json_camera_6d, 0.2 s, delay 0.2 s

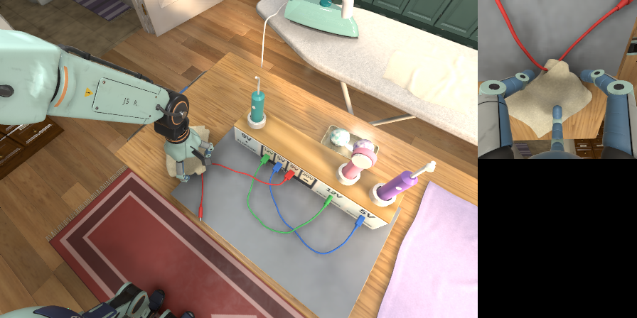R -141 8 699, 3 45 89, -94 31 -12, 81, tips 0 -49 147, 42 25 146, -42 24 147. Base. Camera 661, -3 -45 -89
{"arm": {"position": [-0.141, 0.008, 0.699], "rotation": [0.333, 0.837, -0.434, -0.943, 0.310, -0.124], "gripper": 0.081, "thumb": [0.000, -0.049, 0.147], "index": [0.042, 0.025, 0.146], "middle": [-0.042, 0.024, 0.147]}, "base": [0.000, 0.000, 0.000]}

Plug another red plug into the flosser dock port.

{"arm": {"position": [-0.141, 0.010, 0.705], "rotation": [0.333, 0.837, -0.434, -0.943, 0.310, -0.124], "gripper": 0.082, "thumb": [0.000, -0.049, 0.147], "index": [0.043, 0.025, 0.146], "middle": [-0.043, 0.024, 0.147]}, "base": [0.000, 0.000, 0.000]}
